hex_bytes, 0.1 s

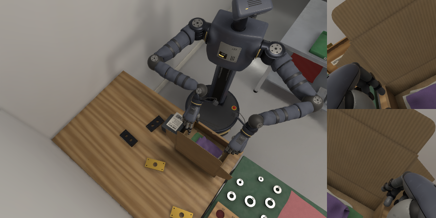R 115 1184 470, 7 96 -26, -59 -17 -79, 67, tips 15 0 126, 17 97 127, 4 67 118, -12 53 109, -21 41 89. L 294 1185 339, -22 97 -6, 58 18 79, 13, tips 15 -27 124, 15 -67 126, 6 -43 74, -10 -40 66, -22 -39 59. Base. Camera 1386, -4 89 44, 100 5 0

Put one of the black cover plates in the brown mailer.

80080080080080080000080080080081480780B7FF8197FF80F7DA80E7F485F7D8800800800800800800DD1800800800800800800800800800800800800800800800800800800
